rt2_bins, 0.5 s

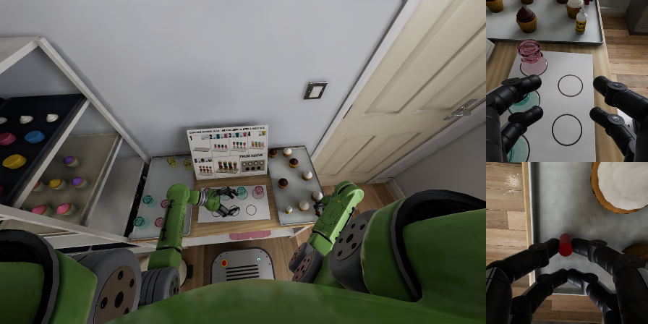R 301 -429 31, 0 0 -100, 100 9 0, 7, tips 18 -13 146, 18 11 146, -18 5 146, -18 -5 146. L 358 10 130, 2 -80 -60, -100 -2 0, 51, tips 19 33 146, 18 -34 147, -18 -34 146, -18 34 146. Base. Camera 101 -7 864, 54 -5 -84, -9 -100 0

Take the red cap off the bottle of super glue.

0 128 128 125 128 128 128 255 128 128 128 128 128 128 128 128 128 128 128 128 128 128 128 128 128 128 151 128 128 128 128 128 128 128 128 128 128 128 128 128 128 128
